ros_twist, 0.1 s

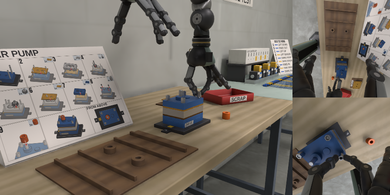R 416 -44 117, 0 1 -100, -45 -89 0, 9, tips 0 -15 145, 23 104 128, 0 12 145, -23 102 130. L 426 254 293, 0 0 -100, 100 0 0, 126, tips 0 76 145, 23 -103 129, 0 -74 147, -23 -103 129. Base. Camera -32 738 287, 65 -73 -21, -75 -66 -1

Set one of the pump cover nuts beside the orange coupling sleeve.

right_twist: {linear: {x: -0.004, y: 0.004, z: 0.004}, angular: {x: -0.01, y: 0.01, z: 2.03}}
right_gripper: {position: 0.000}
right_thumb: {thumb_x: 0.000, thumb_y: 0.000, thumb_z: 0.000}
right_index: {index_x: 0.000, index_y: 0.000, index_z: 0.000}
right_middle: {middle_x: 0.000, middle_y: 0.000, middle_z: 0.000}
right_ring: {ring_x: 0.000, ring_y: 0.000, ring_z: 0.000}
left_twist: {linear: {x: 0.000, y: 0.000, z: 0.000}, angular: {x: 0.00, y: 0.00, z: 0.00}}
left_gripper: {position: 0.126}
left_thumb: {thumb_x: 0.000, thumb_y: 0.000, thumb_z: 0.000}
left_index: {index_x: 0.000, index_y: 0.000, index_z: 0.000}
left_middle: {middle_x: 0.000, middle_y: 0.000, middle_z: 0.000}
left_ring: {ring_x: 0.000, ring_y: 0.000, ring_z: 0.000}
cmd_vel: {linear: {x: 0.000, y: 0.000}, angular: {z: 0.00}}
